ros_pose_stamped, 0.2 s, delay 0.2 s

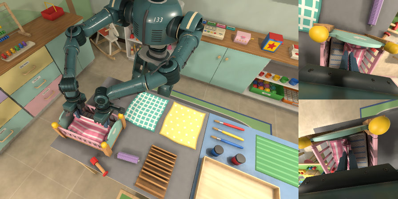R 623 -123 115, 18 2 -98, -97 -17 -19, 7. L 593 41 115, 18 3 -98, 97 17 18, 4. Base. Camera 806 393 846, -52 -27 -81, -50 86 4
right_pose: {position: {x: 0.6231, y: -0.1232, z: 0.1153}, orientation: {x: -0.762, y: 0.640, z: -0.064, w: 0.067}}
right_gripper: {position: 0.0073}
left_pose: {position: {x: 0.5932, y: 0.0407, z: 0.1154}, orientation: {x: 0.641, y: 0.762, z: 0.070, w: 0.059}}
left_gripper: {position: 0.0043}
base: {forward: 0.0000, left: 0.0000, turn_left: 0.000}

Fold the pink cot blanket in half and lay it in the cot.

right_pose: {position: {x: 0.5986, y: -0.1285, z: 0.0911}, orientation: {x: -0.764, y: 0.642, z: -0.044, w: 0.044}}
right_gripper: {position: 0.0072}
left_pose: {position: {x: 0.5685, y: 0.0369, z: 0.0917}, orientation: {x: 0.643, y: 0.764, z: 0.045, w: 0.041}}
left_gripper: {position: 0.0000}
